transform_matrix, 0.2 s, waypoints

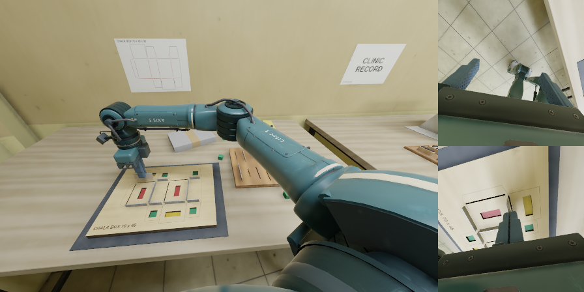R 546 -35 61, 0 0 -100, 87 -49 0, 1. L 360 369 127, 0 0 -100, 30 -95 0, 110. Base. Head -34 35. Camera 102 -50 423, 68 -46 -57, -56 -83 0
right matrix: 0.494 0.869 -0.001 0.546 0.869 -0.494 0.003 -0.035 0.002 -0.003 -1.000 0.061; gripper: 0.001
left matrix: 0.955 0.297 0.003 0.360 0.297 -0.955 0.002 0.369 0.004 -0.001 -1.000 0.127; gripper: 0.110
base: 0.000 0.000 0.000
head: -0.598 0.603

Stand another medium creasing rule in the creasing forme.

right matrix: 0.495 0.869 -0.002 0.546 0.869 -0.495 0.003 -0.036 0.002 -0.003 -1.000 0.058; gripper: 0.000
left matrix: 0.956 0.292 0.011 0.360 0.292 -0.956 -0.011 0.369 0.007 0.013 -1.000 0.127
head: -0.593 0.603
